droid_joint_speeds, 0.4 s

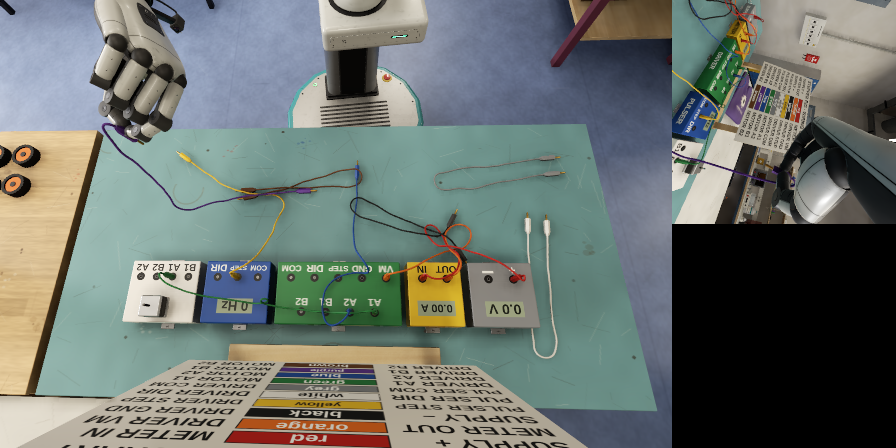R joints 49 13 101 -69 -57 14, 672 -412 348, 76 -54 -36, 62 76 16, 0, tips 25 55 155, 26 78 157, 10 64 89, -14 62 79, -31 60 72. Torso joints 495. Base. Camera 983 -98 774, -32 -2 -95, 7 100 -5

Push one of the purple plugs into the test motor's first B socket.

[-0.19, 0.38, -0.41, 0.21, 0.20, -0.47, 1.00, 0.000, 0.000, 0.000, 0.000, 0.000, 0.000, 0.000, 0.000, 0.000, 0.000, 0.000, 0.000, 0.000, 0.000, 0.000, 0.000, 0.000, 0.000, 0.000]
